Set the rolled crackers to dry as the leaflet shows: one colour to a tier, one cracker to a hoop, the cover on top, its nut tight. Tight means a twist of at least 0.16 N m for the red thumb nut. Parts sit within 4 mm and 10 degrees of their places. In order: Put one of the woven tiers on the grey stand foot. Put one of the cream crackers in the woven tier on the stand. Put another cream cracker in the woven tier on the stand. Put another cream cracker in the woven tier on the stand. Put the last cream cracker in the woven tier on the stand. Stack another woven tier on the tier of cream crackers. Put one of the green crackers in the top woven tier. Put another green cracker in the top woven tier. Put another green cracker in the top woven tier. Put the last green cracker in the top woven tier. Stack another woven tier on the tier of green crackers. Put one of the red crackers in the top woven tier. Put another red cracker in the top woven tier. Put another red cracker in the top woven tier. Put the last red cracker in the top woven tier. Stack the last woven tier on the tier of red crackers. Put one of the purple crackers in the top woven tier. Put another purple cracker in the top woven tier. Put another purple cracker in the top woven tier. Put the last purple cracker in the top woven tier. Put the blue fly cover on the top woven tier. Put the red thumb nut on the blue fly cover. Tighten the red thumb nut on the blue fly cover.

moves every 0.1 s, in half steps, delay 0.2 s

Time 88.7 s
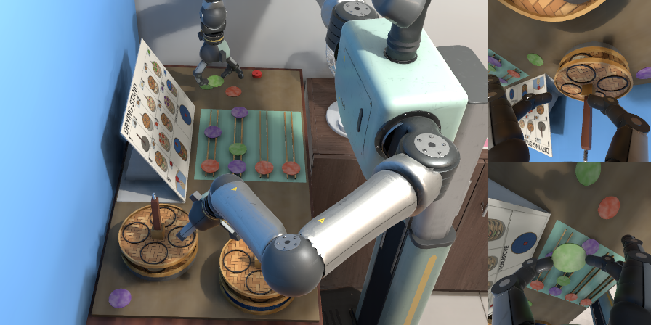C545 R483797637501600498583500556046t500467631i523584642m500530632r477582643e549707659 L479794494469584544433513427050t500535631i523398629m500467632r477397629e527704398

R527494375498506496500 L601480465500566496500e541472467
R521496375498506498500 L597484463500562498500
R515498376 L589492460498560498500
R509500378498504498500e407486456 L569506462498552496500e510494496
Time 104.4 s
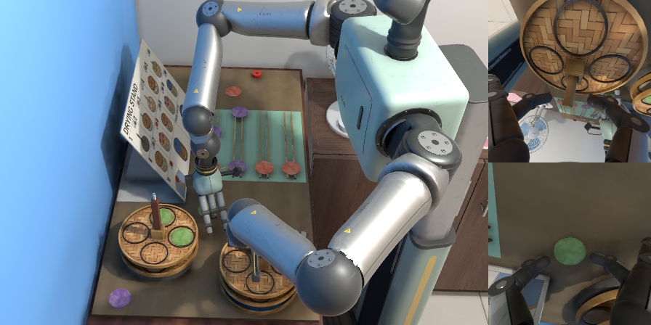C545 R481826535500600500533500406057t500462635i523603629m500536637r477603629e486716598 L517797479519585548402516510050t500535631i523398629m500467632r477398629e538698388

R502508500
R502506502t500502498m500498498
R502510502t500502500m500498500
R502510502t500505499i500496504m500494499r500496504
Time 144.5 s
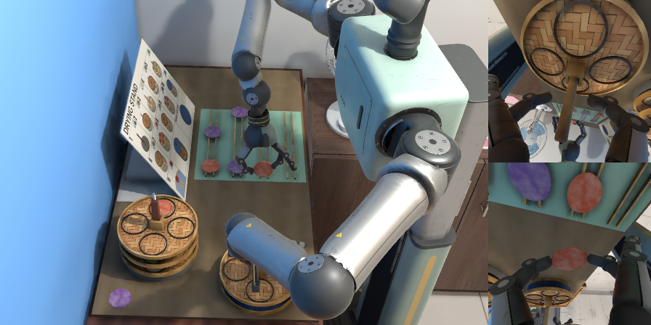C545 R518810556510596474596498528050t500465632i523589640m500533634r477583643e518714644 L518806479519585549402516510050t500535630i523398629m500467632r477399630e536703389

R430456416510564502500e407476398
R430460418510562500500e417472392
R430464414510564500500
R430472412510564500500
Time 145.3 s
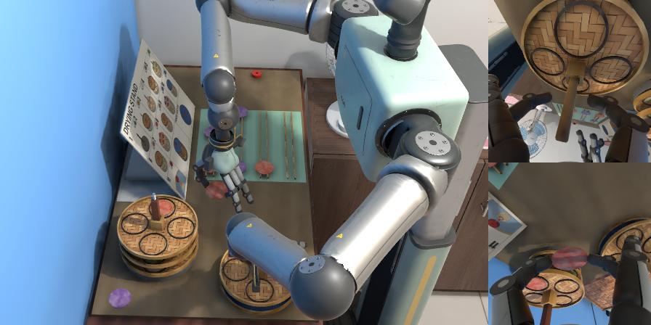C545 R486796520492599489580499440050t500465632i523589640m500533634r477583643e486704601 L518806479519585549402516510050t500535630i523398629m500467632r477399630e537703389

R434510422504556496500e493506394
R450516439504544496500e498518416
R467518459502528498500t500502499r500499500e500518440
R477520475500512500500t500502498m500498499
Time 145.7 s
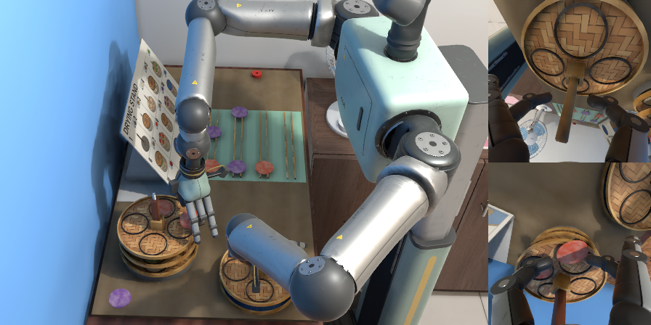C545 R471798502493600497548501412045t500467632i523589640m500530633r477583643e482700575 L518806479519585549402516510050t500535630i523398629m500467632r477399630e537704389

R504496506500500500500t500500497i500514489m500502498r500520486 L502498504
Rt500502498m500500498
Rt500497500m500499498
R502500502t500502499i500503497m500495498r500503497
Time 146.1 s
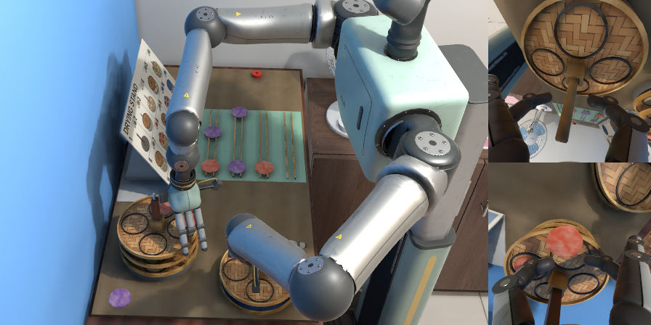C545 R469799498495600499541501409043t500468629i523595636m500529631r477592637e482702567 L517806479519585549402516510050t500535630i523398629m500467632r477399630e536703389

Rt500503499i500497503m500494498r500495504
Rt500501500i500501499m500502501r500501499
R504494516500498500500t500497501m500507502r500502498e500486508
R509486536500496500500t500493505m500511506r500504497e499470530 L504498502t500501501m500499501
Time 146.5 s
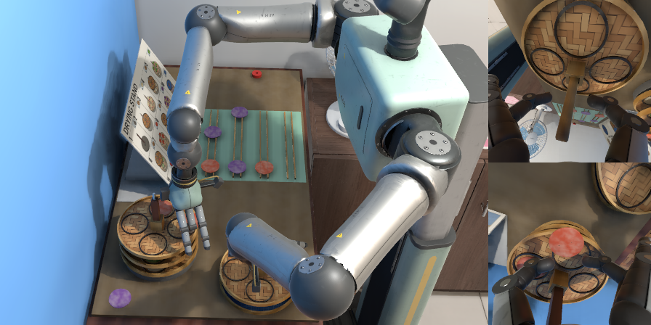C545 R469799499494600498541501409037t500470629i523600632m500524629r477599632e482702568 L518806479519585549402516510050t500535630i523398629m500467632r477399630e536703389

R514482564500490498500t500493506m500509506e500470556 L504486510496496502500t500503505m500496505
R520488587502484494500e502480578 L501472524492488504500
R523496605502478494500e508486586 L491460542484480504500m500498503
R521506617504474492500t500499501 L480454559478472505500
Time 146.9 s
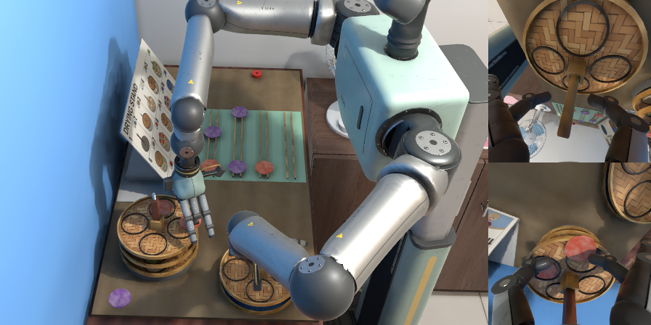C545 R471796508495600499546501411054t500464633i523602630m500536635r477603629e482697575 L518804480517586548401515507054t500536633i523398629m500464635r477399630e536702389

R517516620504474492500 L458452557476468505500
R517530622506476492500 L435456544474466505500
R517544620506474494500e524514581 L411468530470462503500e429450594
R515552612506474494500e524516569 L397484523468458501500e431456604
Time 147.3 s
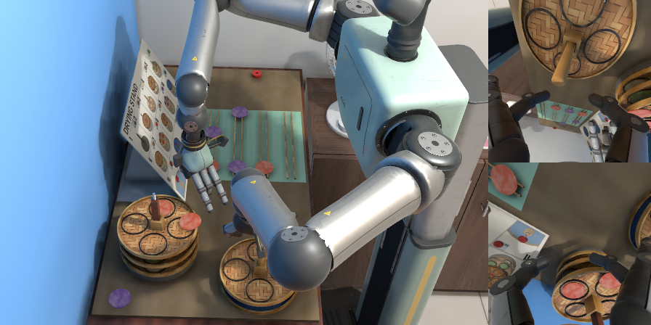C545 R475799532501600500562500421057t500462636i523602630m500537636r477603629e485695595 L511795490505593536402511484057t500538636i523398629m500463637r477399630e527697397

R515556608506474494500e526522563 L393496525468456499500
R515558608506476494500e526524557 L395506529468458497500
R515548596504480496500e528522557 L411510532472464495500
R514540586504486498500e534532557 L431516530478472495500e472504571
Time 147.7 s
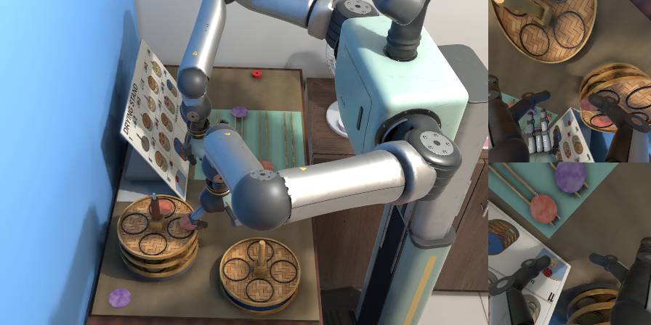C545 R478811557505600505576499435057t500462635i523602629m500537636r477603629e491699612 L488793495498599514412504453056t500538635i523398629m500463637r477399630e513688419

R516536566 L455524521488482498500
R511530542 L466522513
R507520520 L484516504498500500500
hold
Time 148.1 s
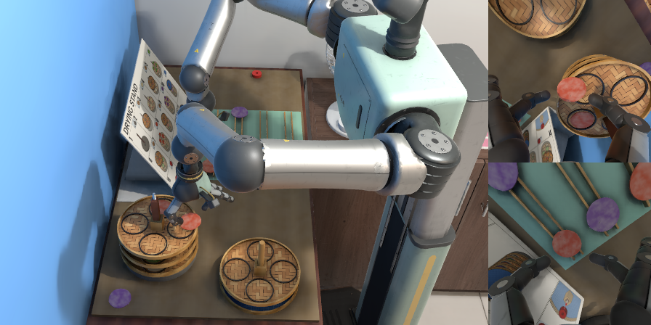C545 R481820574506600507581499441057t500462635i523602629m500537636r477603629e498705624 L474796502500600500422500438056t500538635i523398629m500463637r477399630e505690441

hold
hold
L502498500
hold
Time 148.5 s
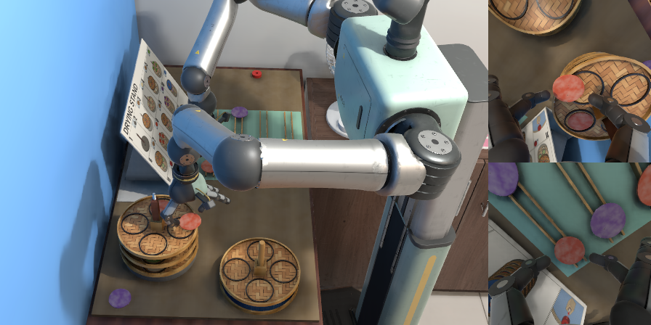C545 R481822576506599508581499441057t500462635i523602629m500537636r477603629e499707626 L472798501500600500422500438056t500538635i523398629m500463637r477399630e504692444

L502502500
L504510498
L506518498
L506516498
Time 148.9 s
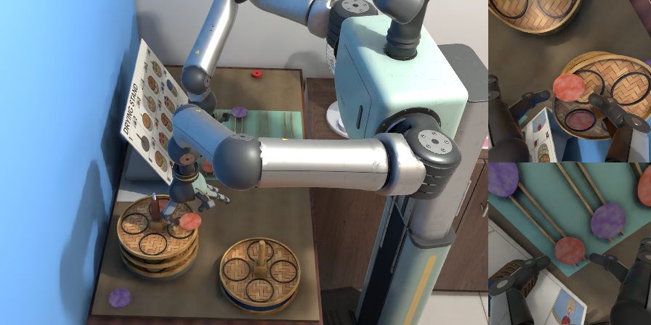C545 R481822576506600508581499441057t500462635i523602629m500537636r477603629e499707626 L472799502500600500422500438056t500538635i523398629m500463637r477399630e504692444

L504512500
L502508500
L504506500t500498496m500503497
L504504498t500498498i500501501m500504499r500499499
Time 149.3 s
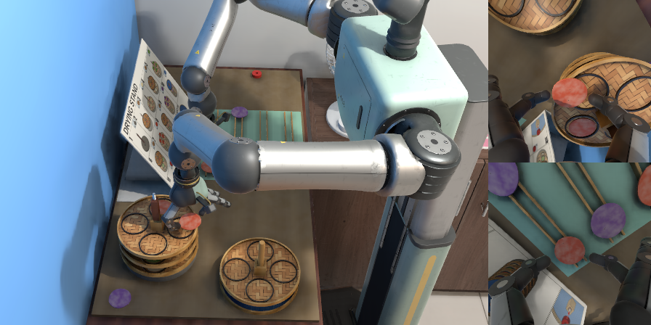C545 R481822576506600508581499441057t500462635i523602629m500537636r477603629e499707626 L472802502500600500422500438056t500538635i523398629m500463637r477399630e504694445

L504506498t500496498i500505504m500506499r500502502
Lt500496499i500506505r500505504
Li500506505m500504499r500506505
Li500506505r500506505
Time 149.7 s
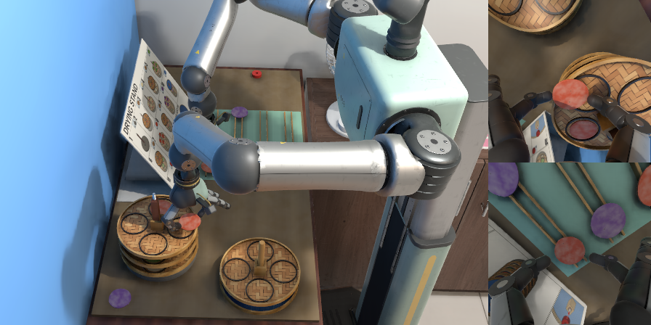C545 R481822576506600508581499441057t500462635i523602629m500537636r477603629e499707626 L472803502500600500422500438050t500535632i523400631m500468635r477400632e504695445

Li500507505m500502499r500506504
Lt500499500i500507505r500504503
Lt500499499i500507504m500501499
Li500507504r500503502
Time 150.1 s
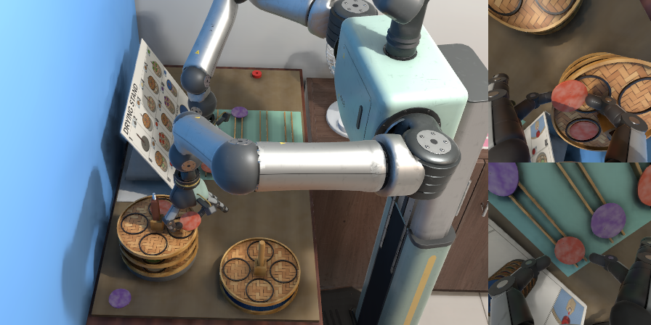C545 R481822576506600508581499441057t500462635i523602629m500537636r477603629e499707626 L473804502500600500422500438044t500532632i523408637m500471634r477408638e504695445

Lt500499499i500506503m500501498r500502501
Li500505503
L504496500500498502500t500499499r500502501
L504484500502494502500t500495497m500505496r500503502
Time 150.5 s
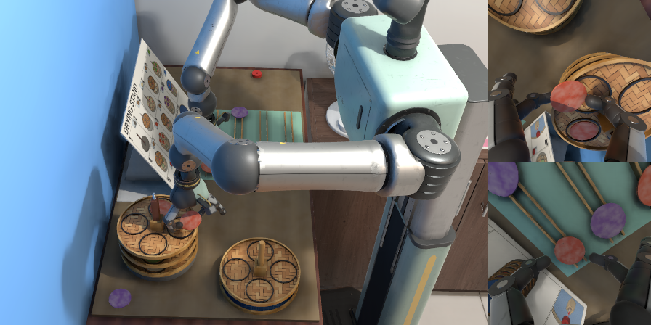C545 R481822576506600508581499441057t500462635i523602629m500537636r477603629e499707626 L473804502500600500422500438042t500532631i523415642m500472633r477411639e504695445

L506470500502488502500r500504502
L512458498502482502500t500499499i500486491m500499499r500488491
L510456494504478502500m500497501r500488491
L498514498500506500500t500502501i500487491r500487490
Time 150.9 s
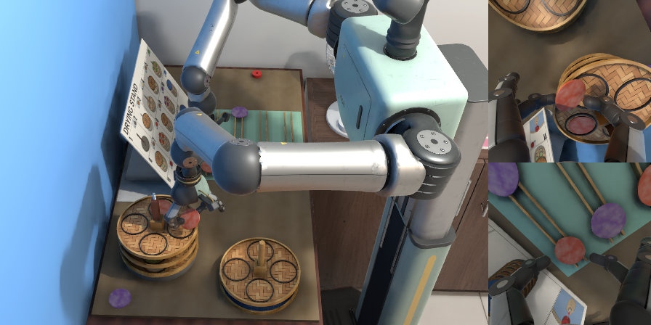C545 R481822576506600508581499441057t500462635i523602629m500537636r477603629e499707626 L473799502499600501426499433035t500528628i523417643m500476629r477413641e504694444

Li500489492r500493494
L500516502498508498500
hold
hold
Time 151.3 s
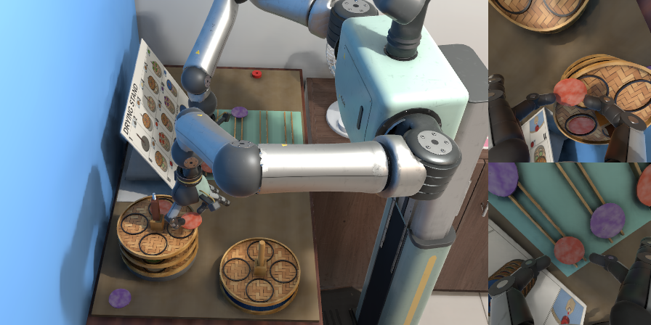C545 R481822576506600508581499441057t500462635i523602629m500537636r477603629e499707626 L473800502499600501425499433039t500529629i523400632m500473630r477399630e504694443

L504496496504506496500t500503500m500497500
L502494496506512492500t500506503m500494503
Lt500507505m500492506
L502500498502504498500
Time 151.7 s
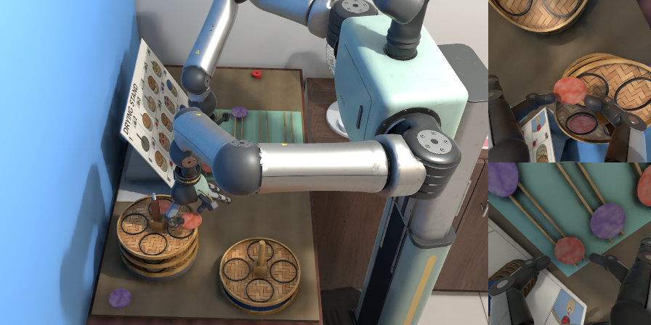C545 R481822576506600508581499441057t500462635i523602629m500537636r477603629e499707626 L473800502501600502423502436042t500531629i523398629m500471630r477398629e504694443

L504506500
L502510500500500500500m500499501
L502510500
L504508498
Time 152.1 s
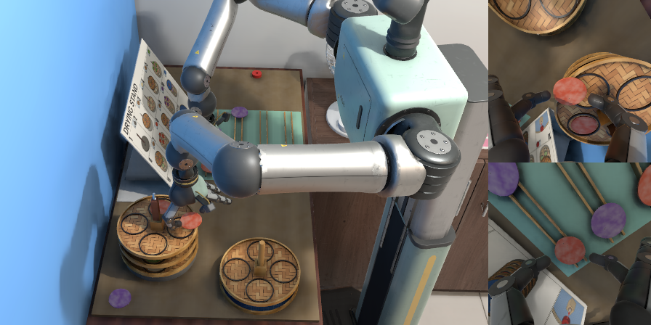C545 R481822576506600508581499441057t500462635i523602629m500537636r477603629e499707626 L473800502503600503421505438055t500537634i523398629m500464636r477398629e504694442

Lt500501500
L504502498t500499498m500502498
L504502498t500498498m500503499
L502504498t500496498i500503503m500505499r500503503
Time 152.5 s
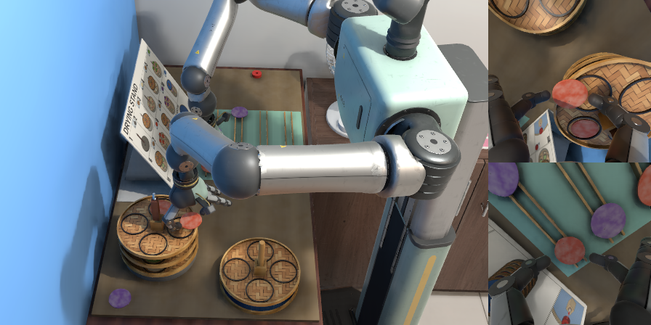C545 R481822576506600508581499441057t500462635i523602629m500537636r477603629e499707626 L473802502503600503421504438056t500537635i523398629m500464636r477398629e504696443

L502502498t500496499i500506505m500505500r500505504
Li500506505r500506505
Li500506505r500506505
Lt500499499i500506505m500502499r500506505
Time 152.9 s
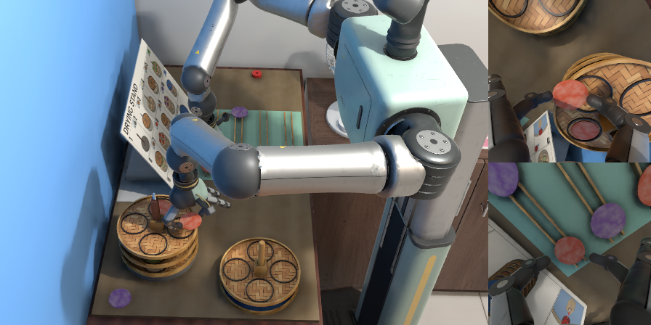C545 R481822576506600508581499441057t500462635i523602629m500537636r477603629e499707626 L473803502503600503421504438048t500534632i523401633m500468635r477401632e504696443

Lt500499499i500506504m500502499r500507505
Li500503502r500507504
Lt500499499i500502501m500501498r500506504
Lt500500498i500488491m500497496r500487490
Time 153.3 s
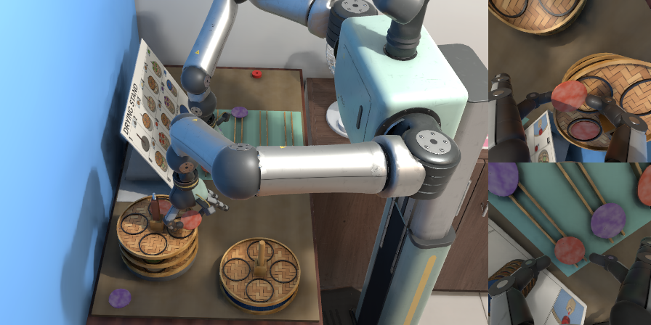C545 R481822576506600508581499441057t500462635i523602629m500537636r477603629e499707626 L473803502503600503421504438044t500532631i523409638m500471634r477409638e504696443

Lt500498498m500499496
Lt500498499m500500498
Lt500499499i500497497m500505499r500496497
Lt500498499i500501501m500508498r500504503
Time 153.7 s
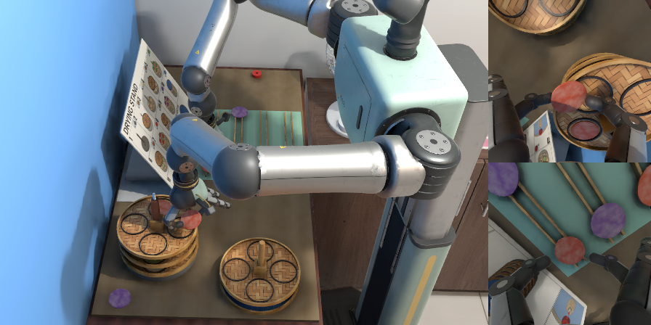C545 R481822576506600508581499441057t500462635i523602629m500537636r477603629e499707626 L473803502503600503421504438043t500531629i523400632m500470631r477400631e504696443

Lt500498499i500504503r500506505
Li500505504m500504499r500508506
Lt500498500i500505504r500504503
Lt500501501i500494495m500495502r500489491
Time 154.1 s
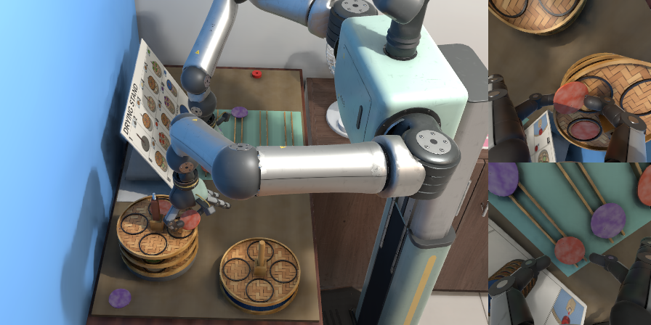C545 R481822576506600508581499441057t500462635i523602629m500537636r477603629e499707626 L473803502503600503421504438035t500529628i523403634m500477629r477405636e504696443

Lt500498501m500498502r500488490
L504496498m500501500r500490492
L502496498t500496499i500500499m500506498r500498498
L500496496t500498500i500501501m500499500
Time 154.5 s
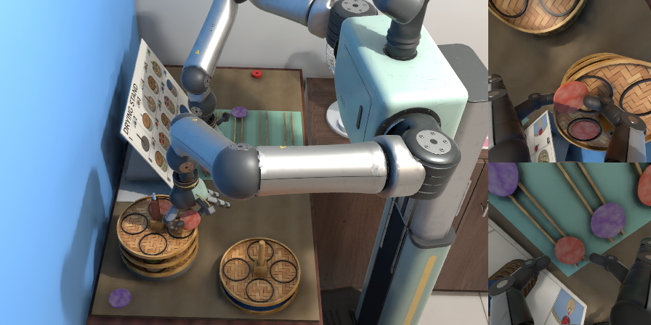C545 R481822576506600508581499441057t500462635i523602629m500537636r477603629e499707626 L473803502503600503421504438036t500528629i523399631m500475631r477401632e504696443

L498496494i500498498m500498501r500498498
L502498498
L506500502i500499499
Li500498498
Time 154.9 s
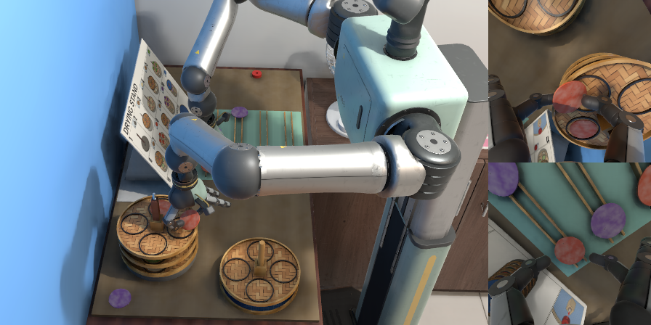C545 R481822576506600508581499441057t500462635i523602629m500537636r477603629e499707626 L472802502503600503421504438033t500526629i523398630m500476630r477399631e504696443

hold
hold
L502498496
L502496494
L500494494
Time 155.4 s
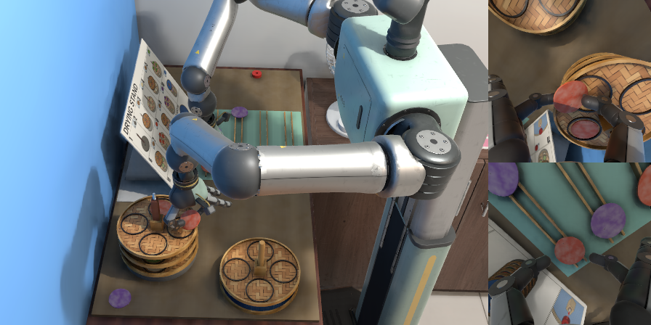C545 R481822576506600508581499441057t500462635i523602629m500537636r477603629e499707626 L473802502503600503421504438033t500526629i523399631m500476631r477398629e504696443

L498496494
L496498494
L496498492
L496498492
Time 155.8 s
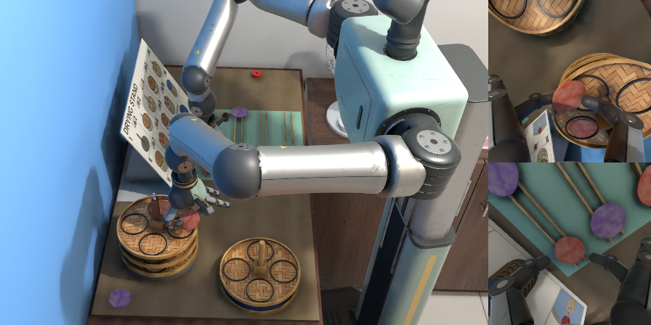C545 R481822576506600508581499441057t500462635i523602629m500537636r477603629e499707626 L472802501503600503421504438033t500526629i523399631m500476631r477398629e504696442

L496498492
L496498492
L498498494
L500498496
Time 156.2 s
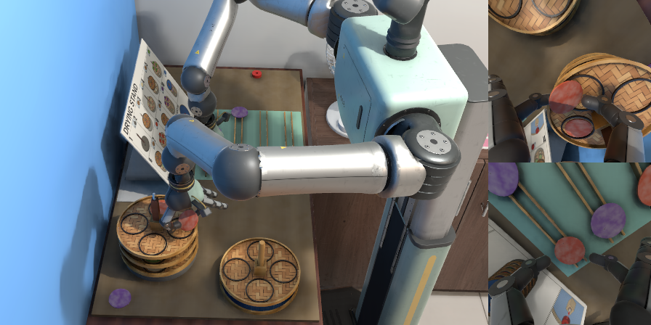C545 R481822576506600508581499441057t500462635i523602629m500537636r477603629e499707626 L471802500503600503422504438033t500526629i523399631m500476631r477398629e504696442

hold
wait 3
L504498496
hold
hold
